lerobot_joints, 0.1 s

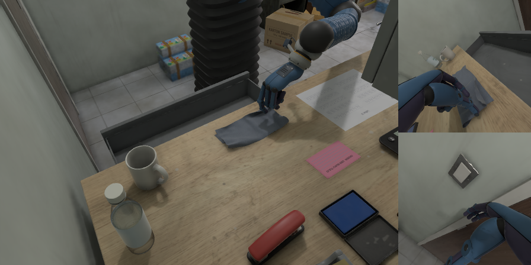R joints 101 16 -87 80 -115 82 -114, 844 87 516, 0 0 -100, 100 0 0, 116, tips 15 -27 139, 23 111 142, 6 111 142, -11 112 137. L joints -33 45 55 104 73 -70 -25, 365 847 189, 8 0 -100, -100 0 -8, 15, tips 16 -19 145, 15 -64 142, 6 -34 74, -9 -32 70. Torso joints 456. Camera 849 1355 777, -29 -65 -71, -87 48 -9
{"right_j1.pos": 100.6, "right_j2.pos": 15.5, "right_j3.pos": -86.8, "right_j4.pos": 80.3, "right_j5.pos": -114.6, "right_j6.pos": 81.8, "right_j7.pos": -114.1, "right_grip.pos": 100, "right_thumb_x.pos": 15.0, "right_thumb_y.pos": -27.0, "right_thumb_z.pos": 138.7, "right_index_x.pos": 23.0, "right_index_y.pos": 110.7, "right_index_z.pos": 142.2, "right_middle_x.pos": 6.1, "right_middle_y.pos": 111.0, "right_middle_z.pos": 142.1, "right_ring_x.pos": -10.5, "right_ring_y.pos": 111.5, "right_ring_z.pos": 137.5, "left_j1.pos": -32.7, "left_j2.pos": 44.9, "left_j3.pos": 55.4, "left_j4.pos": 103.8, "left_j5.pos": 72.9, "left_j6.pos": -70.1, "left_j7.pos": -25.3, "left_grip.pos": 13, "left_thumb_x.pos": 16.2, "left_thumb_y.pos": -19.1, "left_thumb_z.pos": 144.5, "left_index_x.pos": 15.1, "left_index_y.pos": -64.2, "left_index_z.pos": 141.9, "left_middle_x.pos": 6.0, "left_middle_y.pos": -33.5, "left_middle_z.pos": 73.9, "left_ring_x.pos": -8.8, "left_ring_y.pos": -31.7, "left_ring_z.pos": 70.5, "t1.pos": 456.2}

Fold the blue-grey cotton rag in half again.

{"right_j1.pos": 100.6, "right_j2.pos": 15.5, "right_j3.pos": -86.9, "right_j4.pos": 80.3, "right_j5.pos": -114.6, "right_j6.pos": 81.7, "right_j7.pos": -114.1, "right_grip.pos": 100, "right_thumb_x.pos": 15.0, "right_thumb_y.pos": -27.0, "right_thumb_z.pos": 138.7, "right_index_x.pos": 23.1, "right_index_y.pos": 110.7, "right_index_z.pos": 142.2, "right_middle_x.pos": 6.1, "right_middle_y.pos": 110.9, "right_middle_z.pos": 142.1, "right_ring_x.pos": -10.6, "right_ring_y.pos": 111.5, "right_ring_z.pos": 137.5, "left_j1.pos": -33.1, "left_j2.pos": 47.6, "left_j3.pos": 55.1, "left_j4.pos": 103.3, "left_j5.pos": 72.5, "left_j6.pos": -72.7, "left_j7.pos": -22.8, "left_grip.pos": 13, "left_thumb_x.pos": 14.6, "left_thumb_y.pos": -18.0, "left_thumb_z.pos": 144.4, "left_index_x.pos": 14.7, "left_index_y.pos": -64.6, "left_index_z.pos": 142.0, "left_middle_x.pos": 6.3, "left_middle_y.pos": -33.7, "left_middle_z.pos": 75.9, "left_ring_x.pos": -8.8, "left_ring_y.pos": -31.7, "left_ring_z.pos": 70.6, "t1.pos": 456.3}
